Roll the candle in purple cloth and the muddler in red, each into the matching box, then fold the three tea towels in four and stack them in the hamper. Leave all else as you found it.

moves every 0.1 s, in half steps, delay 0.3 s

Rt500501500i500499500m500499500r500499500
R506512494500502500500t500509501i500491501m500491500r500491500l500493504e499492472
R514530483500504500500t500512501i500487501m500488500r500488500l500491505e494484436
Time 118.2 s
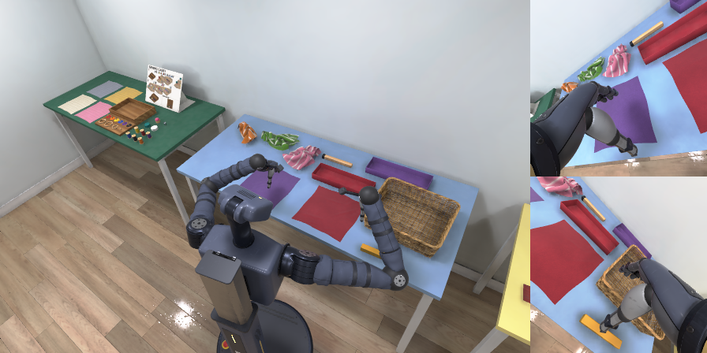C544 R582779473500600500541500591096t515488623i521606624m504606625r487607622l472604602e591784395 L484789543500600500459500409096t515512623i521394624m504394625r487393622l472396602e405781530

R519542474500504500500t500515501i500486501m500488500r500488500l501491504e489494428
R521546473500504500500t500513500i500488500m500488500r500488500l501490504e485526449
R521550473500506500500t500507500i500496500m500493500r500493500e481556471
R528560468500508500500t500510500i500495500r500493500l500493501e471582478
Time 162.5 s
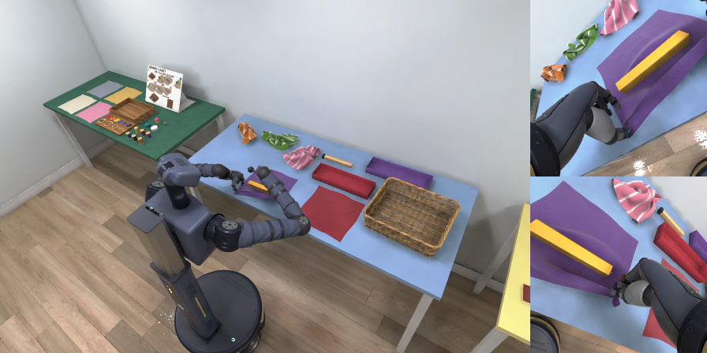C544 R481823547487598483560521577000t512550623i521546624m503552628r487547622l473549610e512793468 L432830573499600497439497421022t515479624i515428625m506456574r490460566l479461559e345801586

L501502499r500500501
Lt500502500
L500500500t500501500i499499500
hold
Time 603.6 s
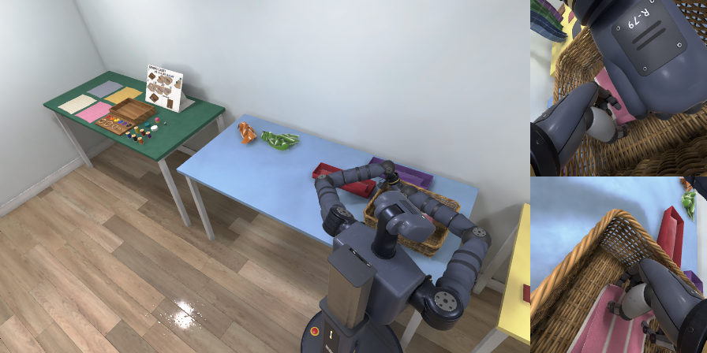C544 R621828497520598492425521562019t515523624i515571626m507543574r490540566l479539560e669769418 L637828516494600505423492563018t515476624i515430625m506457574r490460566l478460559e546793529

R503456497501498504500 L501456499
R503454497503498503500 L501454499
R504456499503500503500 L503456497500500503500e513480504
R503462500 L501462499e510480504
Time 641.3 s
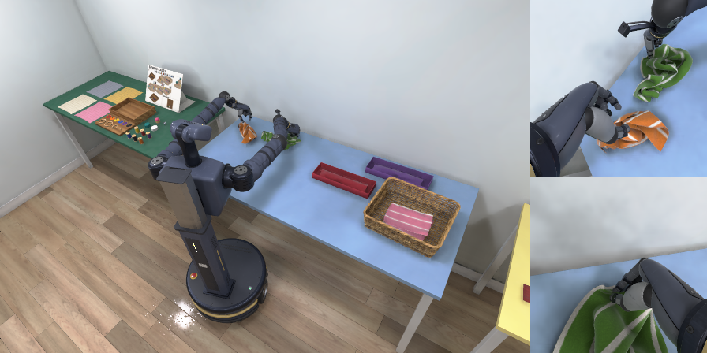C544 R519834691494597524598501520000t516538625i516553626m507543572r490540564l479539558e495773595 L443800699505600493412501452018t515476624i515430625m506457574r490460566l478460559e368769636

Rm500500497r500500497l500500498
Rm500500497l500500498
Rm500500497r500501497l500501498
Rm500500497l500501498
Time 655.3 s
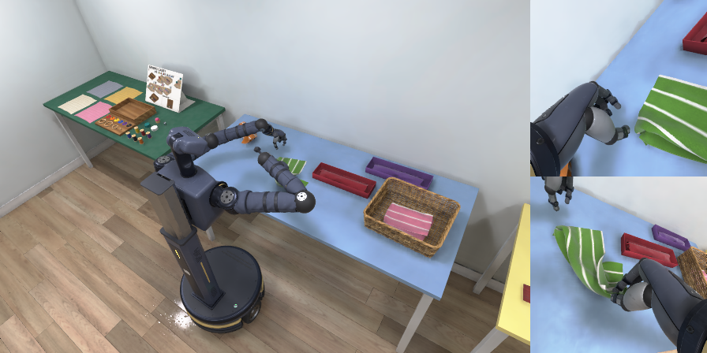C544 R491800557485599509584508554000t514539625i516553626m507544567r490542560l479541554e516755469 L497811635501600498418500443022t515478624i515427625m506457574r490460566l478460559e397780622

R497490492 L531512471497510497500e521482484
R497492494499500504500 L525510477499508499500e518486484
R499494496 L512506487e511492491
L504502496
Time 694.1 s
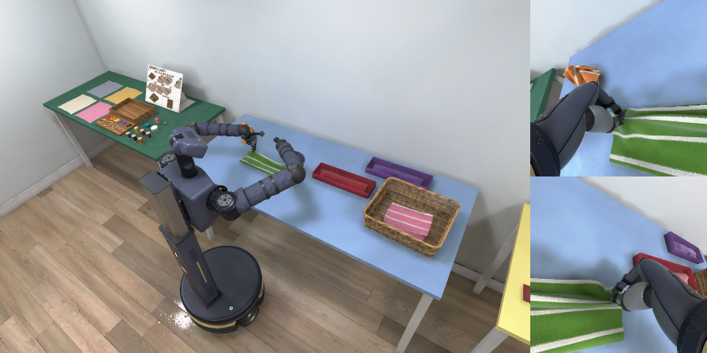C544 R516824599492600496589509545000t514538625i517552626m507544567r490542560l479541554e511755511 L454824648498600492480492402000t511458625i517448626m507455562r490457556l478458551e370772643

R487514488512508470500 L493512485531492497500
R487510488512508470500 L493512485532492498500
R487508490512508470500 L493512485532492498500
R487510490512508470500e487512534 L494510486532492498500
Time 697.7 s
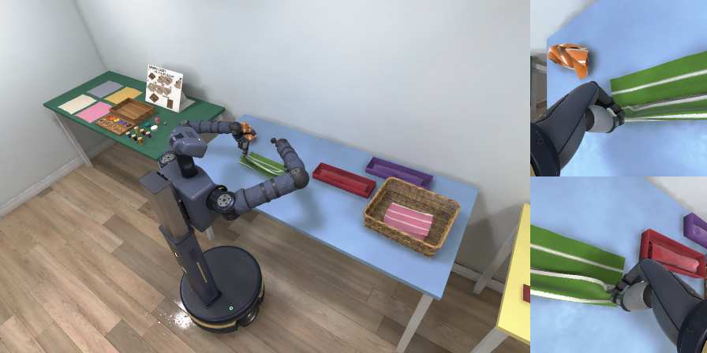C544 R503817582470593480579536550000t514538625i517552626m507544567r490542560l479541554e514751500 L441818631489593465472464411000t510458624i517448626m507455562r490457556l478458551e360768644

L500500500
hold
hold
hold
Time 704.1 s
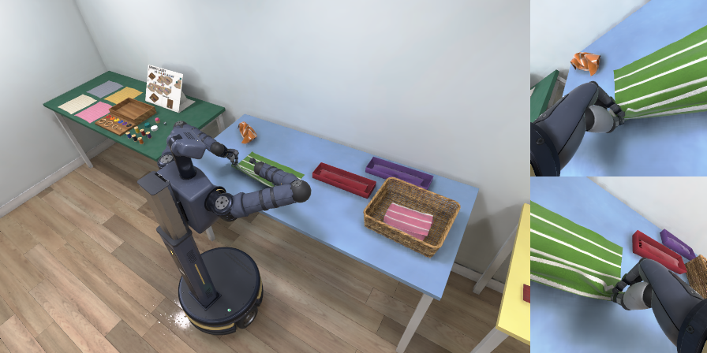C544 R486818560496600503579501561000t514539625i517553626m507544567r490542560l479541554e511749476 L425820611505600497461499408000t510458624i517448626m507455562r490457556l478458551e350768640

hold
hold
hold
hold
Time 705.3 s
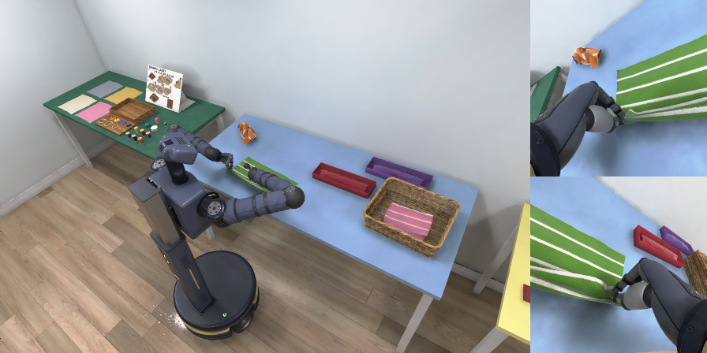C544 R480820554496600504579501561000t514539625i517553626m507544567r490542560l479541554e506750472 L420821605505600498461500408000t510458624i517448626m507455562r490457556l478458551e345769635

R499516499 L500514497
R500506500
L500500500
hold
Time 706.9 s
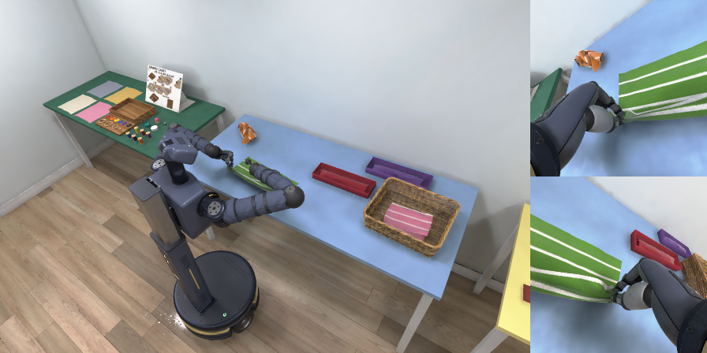C544 R482813556496600504579501561000t514539625i517553626m507544567r490542560l479541554e506749471 L421815606505600498461500408000t510458624i517448626m507455562r490457556l478458551e346766635

R504448507 L503452503
R504446504 L503450503
R504444504 L500448503
R503440506e489470495 L500444503e497460494
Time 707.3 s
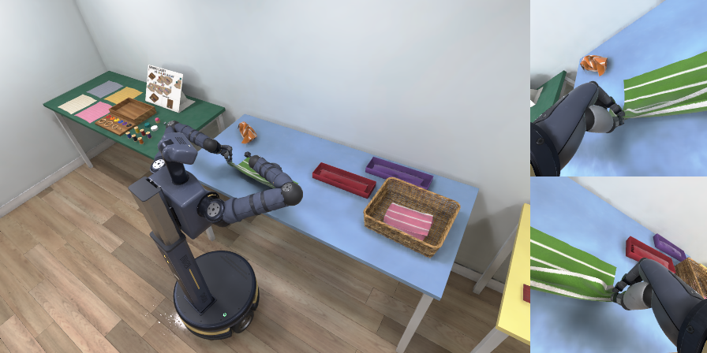C544 R483802558496600504579501561000t514539625i517553626m507544567r490542560l479541554e504743470 L421806606505600498461500408000t510458624i517448626m507455562r490457556l478458551e345761635

R501436504 L501438501e494442489
R501428501 L501430501e496444487
R500424500 L500424500e494446486
R501424501 L501424501e491444483
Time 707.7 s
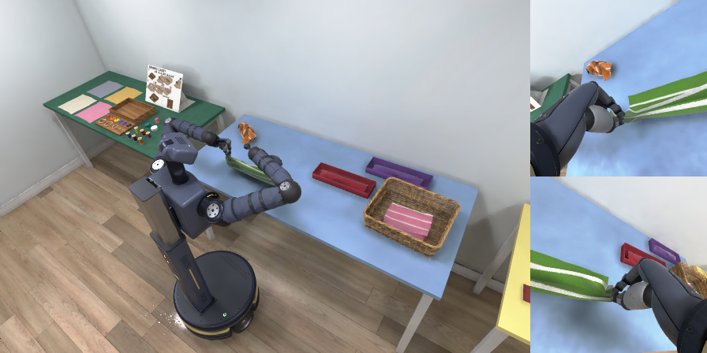C544 R484790559496600504579501561000t514539625i517553626m507544567r490542560l479541554e502738469 L421794607505600498461500408000t510458624i517448626m507455562r490457556l478458551e345755634

R501432501 L501432501e491444480
R501446501 L501448504e490454482
R503466506 L504466507500498500500e494470489
R512500517 L510498515
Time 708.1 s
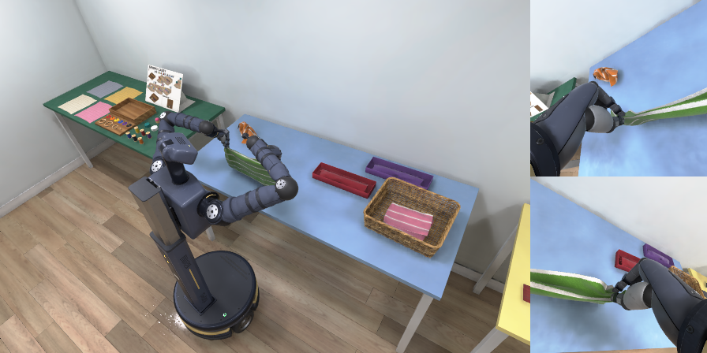C544 R484774559496600504579501561000t514539625i517553626m507544567r490542560l479541554e499732467 L421778607505600498461500408000t510458624i517448626m507455562r490457556l478458551e343743631

R520528528 L520528525
R528548535 L529548536
R531552540 L532552542
R531548540499500501500 L529548542497500500500
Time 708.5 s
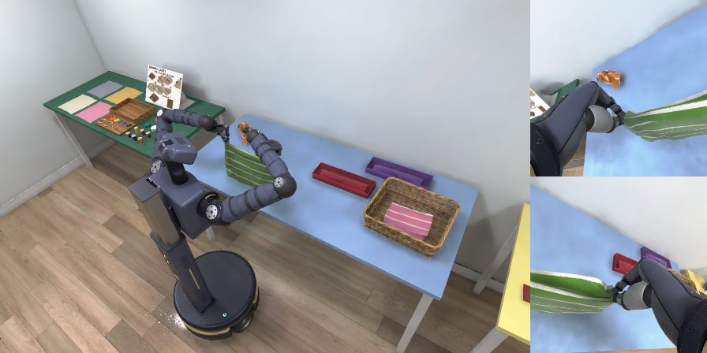C544 R486769561496600504579501561000t514539625i517553626m507544567r490542560l479541554e498729469 L423774609505600498462500407000t510458624i517448626m507455562r490457556l478458551e342737628

R531544540i501492497 L528544540
R531542540499500501500t502510497i501490497r500500499 L529542542497500500500
R532542542499500501500t502509497i501492497e504514534 L532542542496500501500
R532540542497500503500i501493498e502514535 L532542542
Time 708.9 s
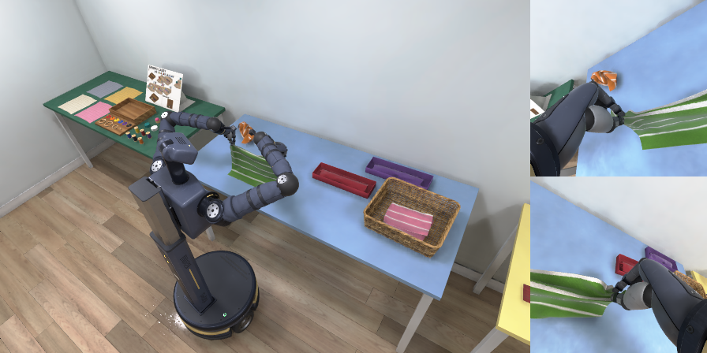C544 R492780570495600503579502561000t514539625i517553626m507544567r490542560l479541554e501734475 L430784618504600496462498408000t510458624i517448626m507455562r490457556l478458551e344743631

R533540540i501491497e502516535 L532538542499500501500
R532538542500502503500t502508498i501492498 L531536540497500500500
R532538542i501492497 L529534539497498500500
R532538542499502501500t502510497i502491497m500501499 L528532538
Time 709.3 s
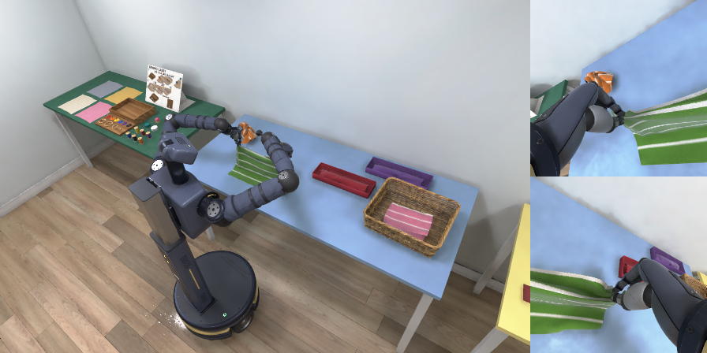C544 R499789578493600500579505561000t514540625i517553626m507544567r490542559l479541554e502737483 L436794627503600494462495408000t510458624i517448626m507455562r490457556l478458551e348748632

R532538542499504501500t502509497 L528528538500498500500
R532536542500504500500t501510497 L528528538500496500500
R532536542500504500500t501510497 L528526538499496499500
R533534543t501511497m500499501e491518544 L529526536497498500500
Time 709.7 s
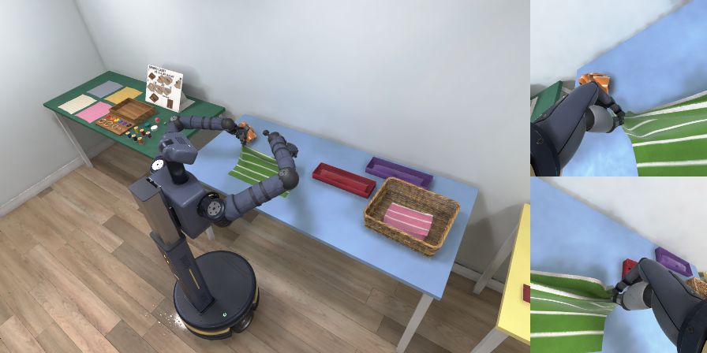C544 R506797588491600500580507560000t514538625i517552626m506544566r490542559l479541554e502742491 L443801635502600492463494407000t510458624i517448626m507455562r490457556l478458551e352752633

R533534543500502500500t502512497i501491497 L528526538497498500500
R532532542500504500500t502513496i501490496m500500499l500500499 L528528538500496500500
R532532542t501514496i501489496m500501498r500501498 L529526539
R532530545501502499500t502515495i502487495m500500497l500501498 L532526542503498500500
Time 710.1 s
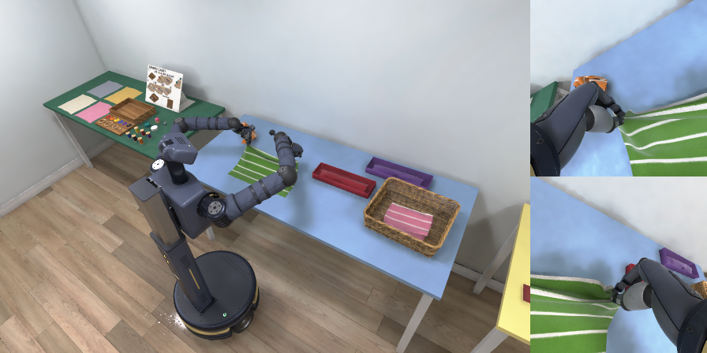C544 R513805597491600499581508558000t514538625i517551626m507544567r490542559l479541554e501747500 L449806643502600490465492407000t510458624i517448626m507455562r490457556l478458551e357756633

R535528547504502496500t502514496i502489496m500501498r500501498 L535526545504496499500
R538526550506504494500t502516495i502487495 L538528547506496497500
R538526550504504493500t502517495i501486495m500501499 L538528550507498496500e538510489
R533526546504502493500r500501499e469528553 L533526546508498497500e538512489
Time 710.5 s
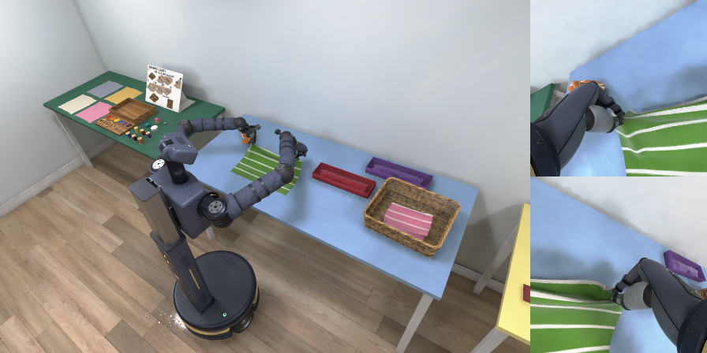C544 R520812606490600499582508556000t514538626i518551625m507544564r490542557l478541552e498753511 L456812652502600491467492406000t510458624i517448626m507455562r490457556l478458551e364760632

R528526538504502493500l500500499e471524544 L528524538508498497500e532516489
R519524524505504491500 L519526524508496497500
R509524511507504490500t502516495 L509524511511496497500
R499524499510504484500t502514495i502487495 L499524496518496495500
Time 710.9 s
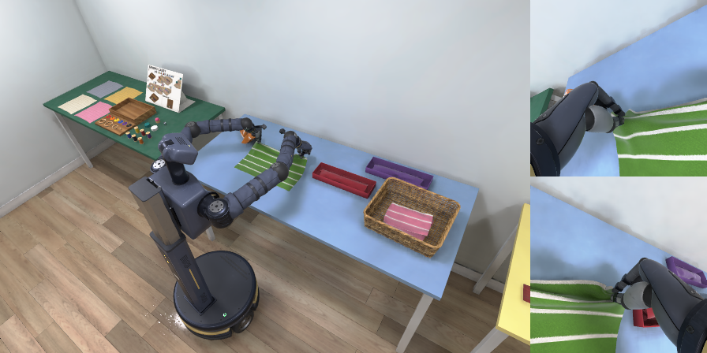C544 R528818617495600502584503555000t514539626i517552626m506545563r490543556l478542551e492760522 L464818662504600496469497405000t510458624i517448626m507455562r490457556l478458551e372763630

R490524487514504480500t502511497i501490497r499499500l500500501 L493522487524496492500
R486522483514504480500t501510497i500491497m500499502r500499502l501500502 L488522483524496492500
R486518483514504480500m500499503l501499502 L488518483521496493500
R486516486512502481500r500499502l501499502 L490516482521498493500
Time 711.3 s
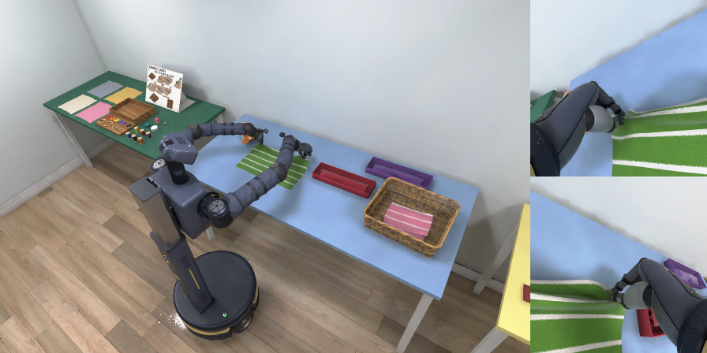C544 R530823619504600508585492552000t514540625i518552626m506545563r490543556l478542551e491763524 L465824664507600506471508405000t511458624i517448626m507455562r490457556l478458551e375766629

R488514486512500481500m500500502r500499502 L490514485523500494500
R488512486511500483500l500500501e507496490 L490512485521500495500
R490510487510500484500 L491510486520500494500
R490508487508500483500 L490508487518500495500
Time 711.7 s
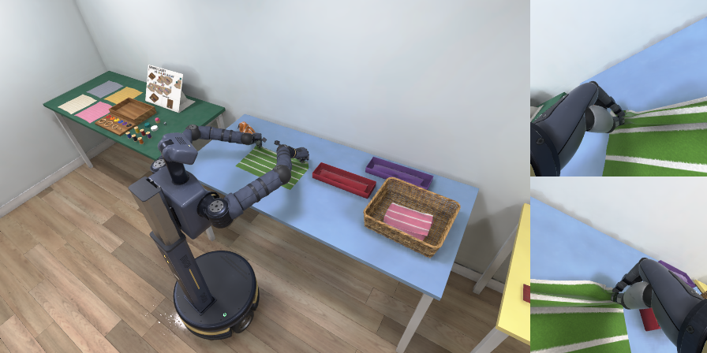C544 R528827616519597517583475549000t513539626i516552626m506544566r490542558l479541553e495761518 L463828661512597523474525407000t511459625i517448626m507455562r490457556l478458551e372768630

R490508487508500486500 L491508489517500497500
R494504494505500491500 L496504493
R499500499
hold
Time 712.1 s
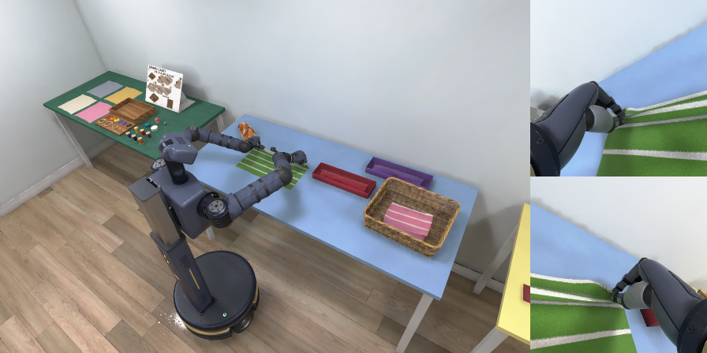C544 R526829613531592524579461547000t513539626i516552626m506544567r490542560l478541554e496761516 L461829659516592537475540412000t511459625i517449626m507455562r490457556l478458551e371770631

hold
R504500504 L504500504e504494499
R509502511 L509500508e511496497
R509504514 L509502511e508498497
R507504513 L509502511
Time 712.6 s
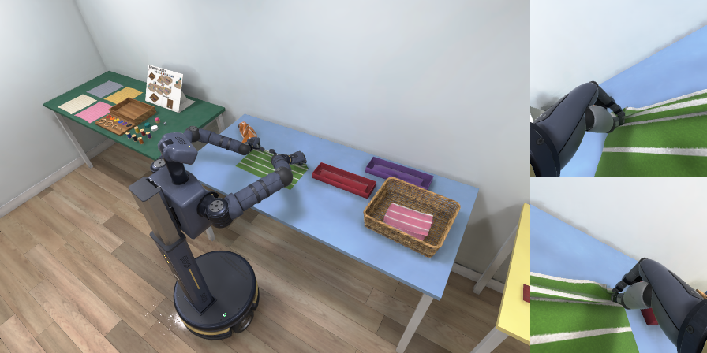C544 R525829613533591526578458546000t513539626i516552626m506544567r490542560l478541554e497762516 L461830659516591539476542413000t511459625i517449625m507455562r490457556l478458551e371771631

R504500507501500499500 L506500508501500499500
hold
hold
hold
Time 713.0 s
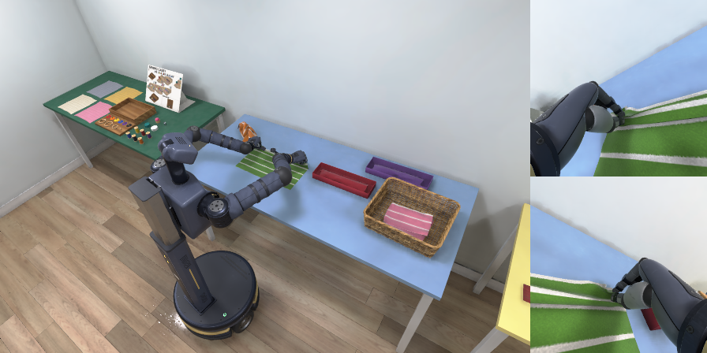C544 R527829615533591526578458546000t513539626i516552626m506544567r490542560l478541554e496763518 L463830661516591539476542413000t511459625i517449625m507455562r490457556l478458551e373770630

hold
Rt502508498i501493498m500499501r500500501l501500501 Lt505489497i501509497m500500501r499500501
Rt502498499i500503500m500499504r500500502l500500502 Lt505500499i500498500m500501505r500501502l500501501
Rt502488499i499516501m500500506r500500504 Lt504513500i498486500m500502508r500502505l500501504
Rt501486499i498519500m500500506r500501503l500500502 Lt504516500i498481500m500500506r500502508l501502505
Rt500487499r500500502 Lt502515500m500499505r500501507
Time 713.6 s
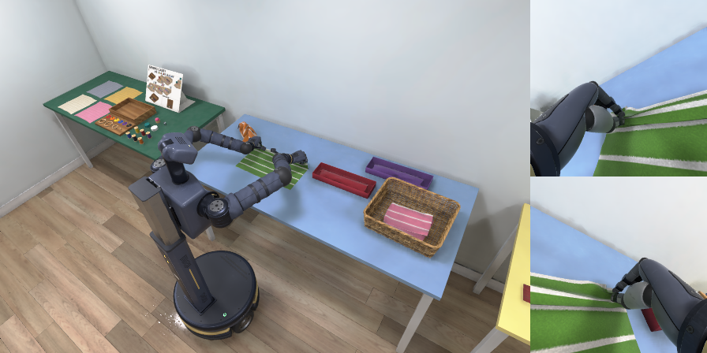C544 R527830616534590526578458546000t513539626i516552626m506544567r490542560l479541554e495763518 L463830661517590539476542413000t510459625i517449626m507455563r490458556l478458551e373771630

Rt500494500i499506499r500500502l500500502 Lm500499503
Lt501503500i500498500r500500502l500500502
Rr500499501 Lm500500502
Rr500499501l500499501 Ll500500502
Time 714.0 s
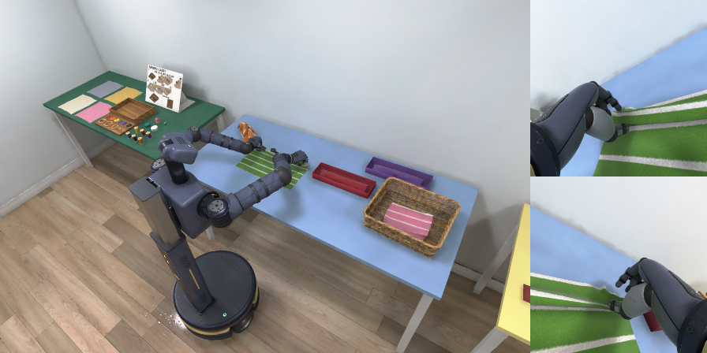C544 R527830616534590526578458546017t515525624i515570626m507544574r490542564l478540557e495763518 L463830661517590539476543413017t515475625i515431626m507456571r490460565l479460556e373771630

Lt500499500m500501501
Ll500500501
Rl501500501
hold
Rl501500501 Ll501501501
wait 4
R497482497497494506500t500493500i500507500 L496482496494506503500t500508500i500493500
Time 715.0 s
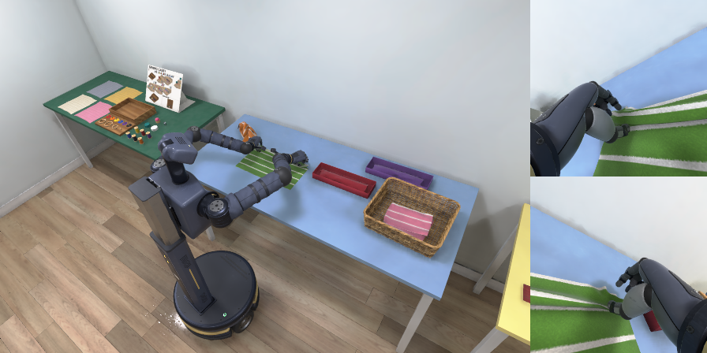C544 R527830616534590526578458546018t515524625i515570626m507544574r490541566l479539560e495763518 L463830661517590539476543413018t515476625i515430626m507457574r490460566l479461560e373771630

R497464492493490510500t500492500i500508500 L491464492487510504500t500509500i500492500
R495458485489486514500 L487458490483514506500
R493466482488484516500 L484466488482516507500
R494480477486482517500e509466473 L481480490480518509500
R494494475483480517500 L480492489478520512500
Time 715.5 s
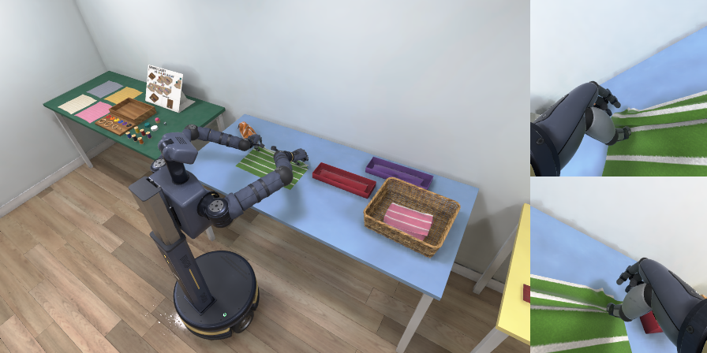C544 R527825614528593524578463551028t515518625i515576626m507544574r490541566l479539560e497760515 L462826660516593533471537412028t515483625i515423626m507457574r490460566l479461560e370768631

R492498470481478517500 L476500488479522513500
R492498468482480516500 L474498486479522513500e468484505
R492498468483480514500 L474498486480520512500e472484503
R494500469483482514500 L474498489480518512500e476486502
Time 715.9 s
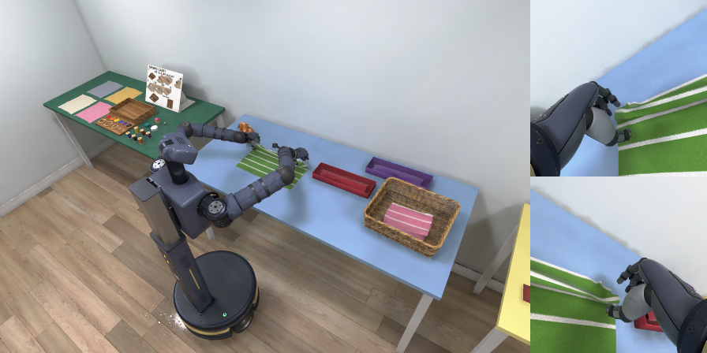C544 R525822609513598516573479565030t515516625i515578626m507544574r490541566l479539560e499754509 L458822657512598517456521413031t515485625i515422626m507457574r490460566l479461560e362764633

R495502470485484513500 L477500492482514510500
R497502475489486512500 L480500495487512507500
R497500486 L487498496493508504500
hold
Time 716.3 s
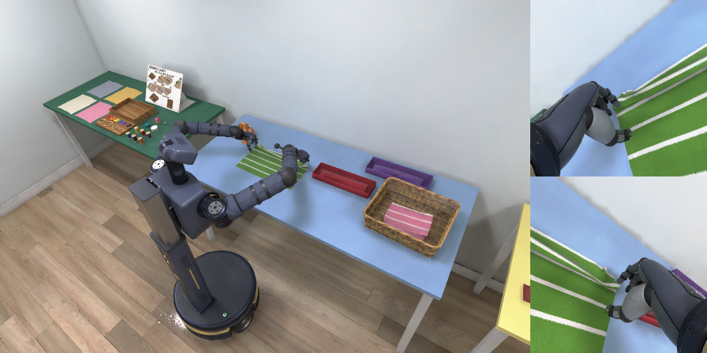C544 R522822602501600505565496576030t515516625i515578626m507544574r490541566l479539560e501752504 L452822654505600501443504418031t515485625i515422626m507457574r490460566l479461560e356761634

L500500500
hold
hold
hold
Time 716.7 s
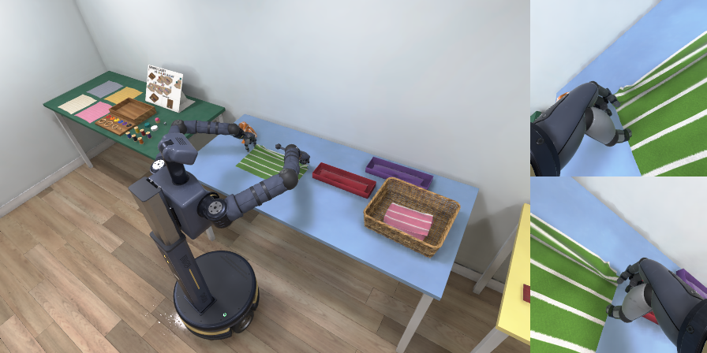C544 R522822599497600502561501579030t515516625i515578626m507544574r490541566l479539560e502752501 L450822653502600497439499421031t515485625i515422626m507457574r490460566l479461560e353760634

R499500499
R500502497
hold
hold
hold
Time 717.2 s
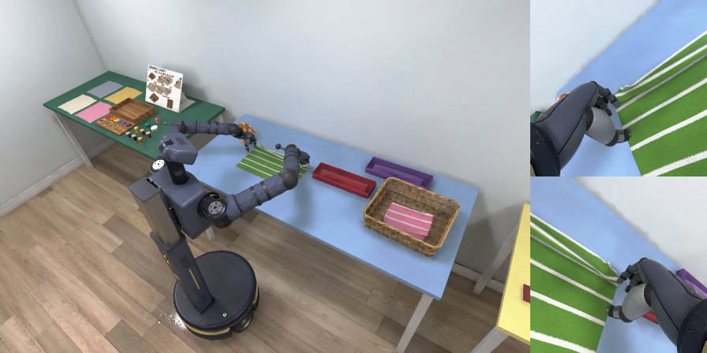C544 R522822599497600502561501579030t515516625i515578626m507544574r490541566l479539560e502752501 L450822653502600497439499421031t515485625i515422626m507457574r490460566l479461560e353760634

R499512501 L500514500
R499526501 L497528500
R500538503e499512513 L496538501
R500540503 L496542501
R499538504 L497538503
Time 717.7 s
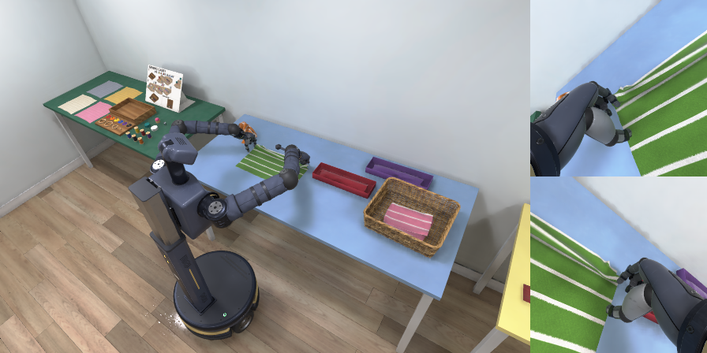C544 R522823599497600502561501579030t515516625i515578626m507544574r490541566l479539560e502753501 L450823653502600497439499421031t515485625i515422626m507457574r490460566l479461560e353761634

R499532501 L497532500
R501518501 L500518500
R500506500
hold
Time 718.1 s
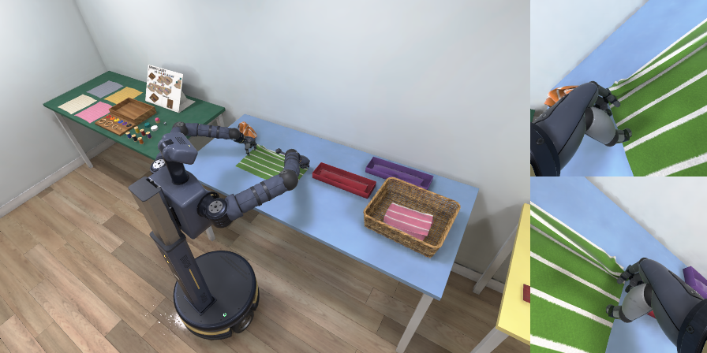C544 R522832600497600501561501579030t515516625i515578626m507544574r490541566l479539560e502756503 L449832653502600497439498421031t515485625i515422626m507457574r490460566l479461560e354765634

hold
R500500500497500500500
R500502500 L500504500
R500506500500500500500 L500506500
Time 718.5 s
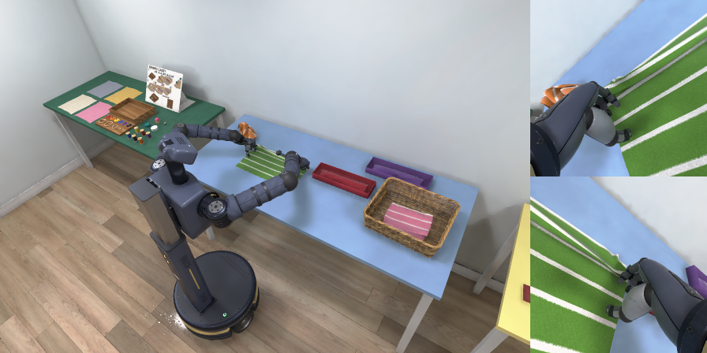C544 R522834600497600502561501579030t515516625i515578626m507544574r490541566l479539560e502757504 L449834653502600497439499421031t515485625i515422626m507457574r490460566l479461560e354766634

R500508500 L499510499
R500508500
R500510500 L500512500
Rt500499499
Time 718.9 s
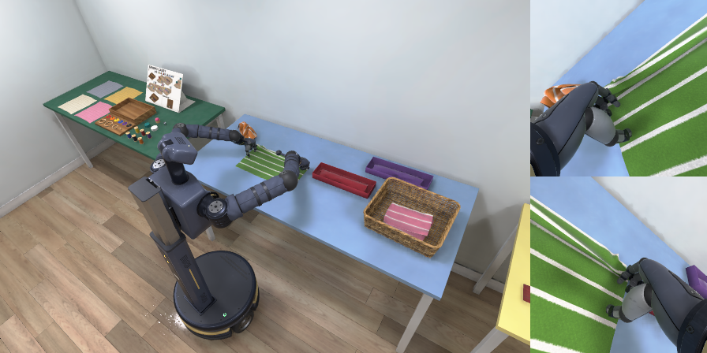C544 R522834600497600501561501579030t515516625i515578626m507544574r490541566l479539560e502758504 L449834653502600497439499421031t515485625i515422626m507457574r490460566l479461560e354766634

Ri501501499
Lt500499500
R500510500
hold
Rt501502501i500499501 Lt500496500i500503500
Rt501505501i500496501 Lt500494500i500505500
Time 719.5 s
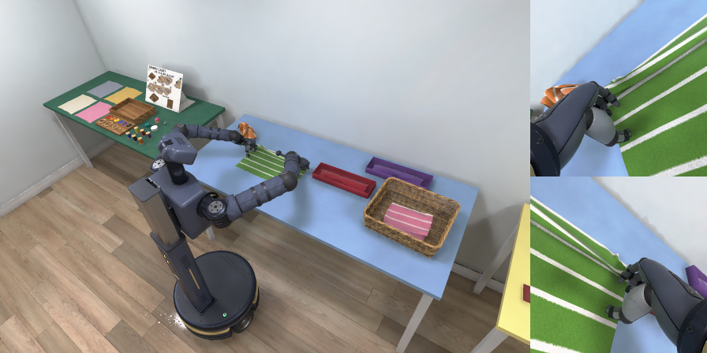C544 R522834600497600501561501579031t515516624i515578625m507544574r490541566l479539560e502758504 L449834653503600498439500421031t515485625i515422625m507457574r490460566l479461560e354766634

R500512500t500504501
Rt500505500i500495500 L499514501t500495500i500505500
Rt500505500i500495500 Lt500495500i500505500
Rt500505500i500495500 Li500505500
Rt500505500i500495500 Lt500495500i500506500
Rt500505500i500494500 L499514501t500494500i500506500
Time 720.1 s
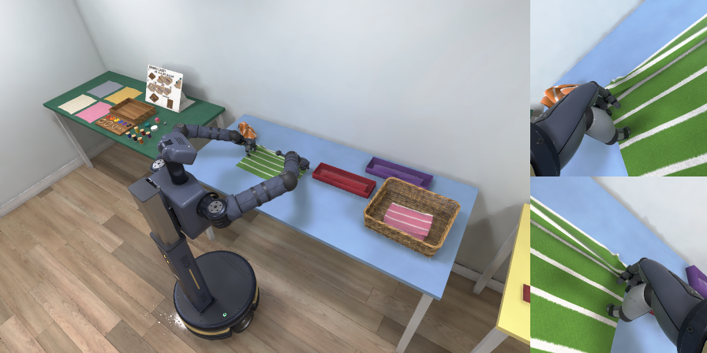C544 R521834600497600501561501579027t515518625i515575626m507544574r490541566l479539560e502758504 L449834653503600497439500421025t515481625i515425625m507457574r490460566l479461560e354766634

Rt500506500i500494500 Li500506500
R501516501t500506500i500494500 Lt500494500i501506500
Rt500506500i500494500 L499512501t500494500i501507500
Rt501507500i501494500 Lt500494500i501507500
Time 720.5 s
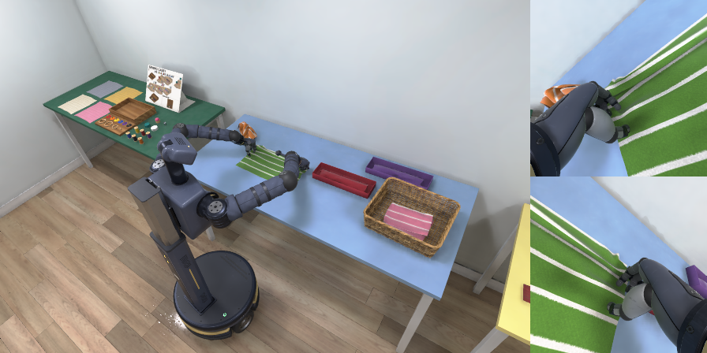C544 R521834600497600501561501579021t515521625i515570626m507544574r490541566l479539560e502758504 L449834653503600497439500421018t515476625i514430626m507457574r490460566l479461560e354766634

R501514499t501507500i501493500 L500514500t500494500i501506500
Rt501507499i501493499 Lt500494500i501506500
Rt501507499i501493499 Lt500493500i500506500
Rt500507499i500494500 Lt500493499i500506499
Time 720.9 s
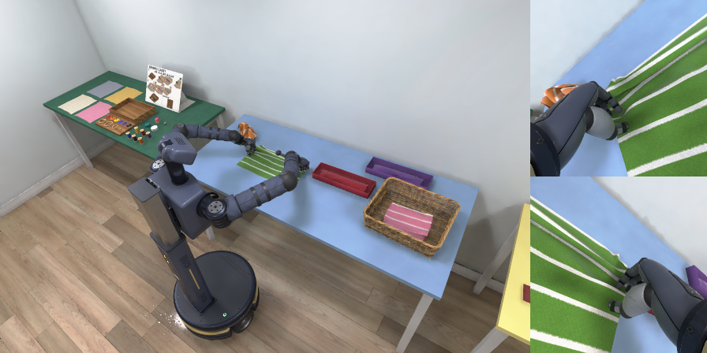C544 R521834600497600501561501579013t514526625i515564626m507544574r490541566l479539560e502758505 L449834653503600497439500421008t515470625i515437626m507457574r490460566l479461560e354766634

Lt501493499i501507499
Rt500504500i500495500 Lt501493499i501506499
R503514500t500504500i501495499 Lt500494500
Rt500505500i501494499 Lt500495499
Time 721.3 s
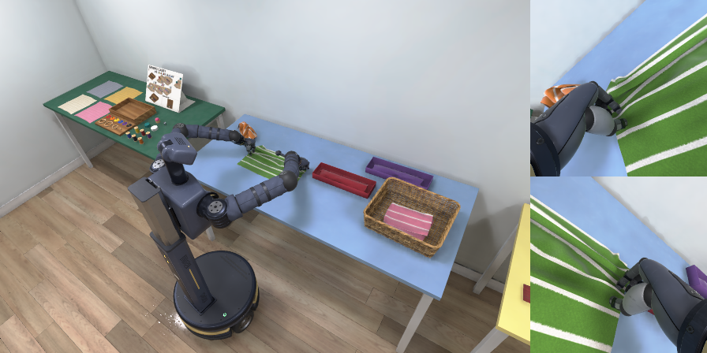C544 R521834600497600501561501579001t515533624i516556625m507544574r490541566l479539560e502758504 L449834653503600497439500421000t515464625i516443626m507457574r490460566l479461560e354766634

Rt500503499i501495499 Lt501490496i501509497m500500499r500500498l500499498
Rt501508498i502490497m500500499r500500499l500500499 Lt501486495i502514495m500500497r500500497l500500497
Rt501513496i502486495m500500497r500500497l500500497 L500516503t502486495r500500497l501500497
Ri502486495 Lm500500497r500500497l501500497
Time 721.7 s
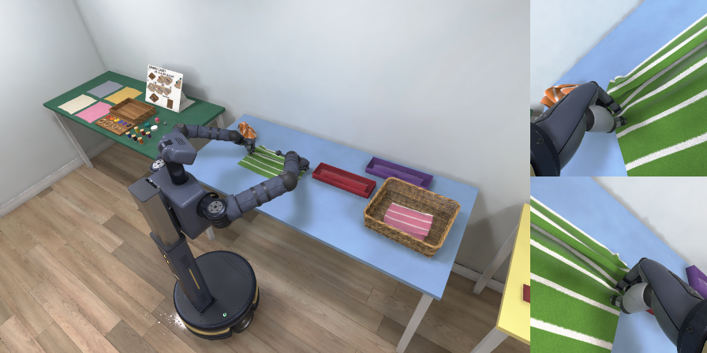C544 R521834600497600501561501579000t515535625i516554626m507544574r490541566l479539560e502758504 L449834653503600497439499421000t515461626i516445626m507457574r490460566l479461560e354766634

R501514501m500500497r500500497l501500497 Lm500500497r500500497
Rm500500497r500500497 Lm500500497r500500497l500500498
Rm500500497l501500498 Lm500500497r500500497l500500498
Rm500500497r500500497l500500498 Lm500500497l500499498
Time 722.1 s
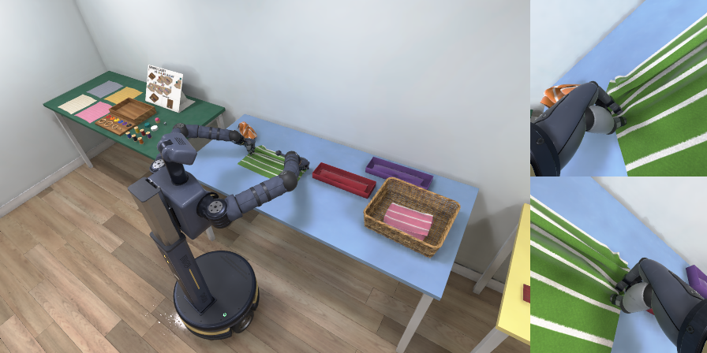C544 R521834600497600501561501579000t516537625i517552626m507544572r490541563l479540557e502758504 L449834653503600497439500421000t514461625i516446626m507457571r490460563l479461556e354766634

Rm500500497l500500498 Lm500500497r500499497l500499498
Rm500500497r500501497l500500498 Lm500500497
Rm500500497l500501498 Lm500499498l500499499
Rm500500497r499501498 Lm500499498r499499499l500499499
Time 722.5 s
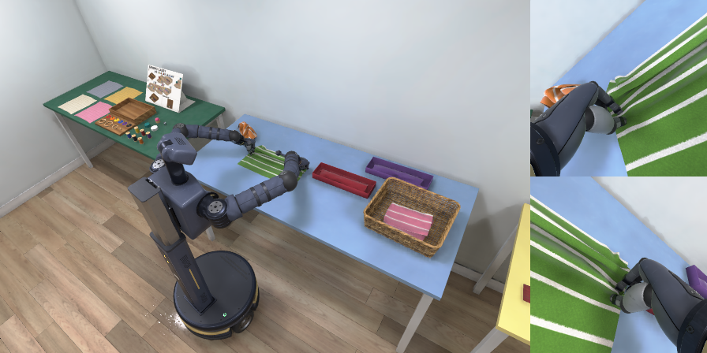C544 R521834600497600501561501579000t516537625i517552626m507544568r491540560l479540555e502758505 L449834653503600497439500421000t514461625i516447626m507457567r490460559l479460553e354766634

Rm500501498l500501499
Rr499501499l500501499 L499514501m500499499r500498499l500499499
R501504501m500501499 L499504501
R501488501r500501499l500501499 L500490503499498501500
